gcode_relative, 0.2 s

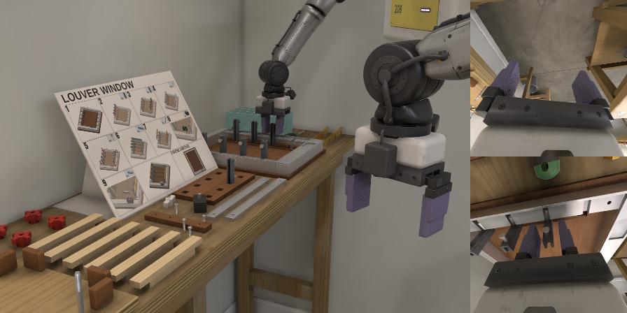R 247 -590 67, 0 0 -100, -83 55 0, 34. L 267 403 198, 0 0 -100, -58 82 0, 94. Base. Camera 527 1003 453, -10 -95 -28, -99 10 0

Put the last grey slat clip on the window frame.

T1 G91 G1 X0.8 Y-1.0 Z11.4
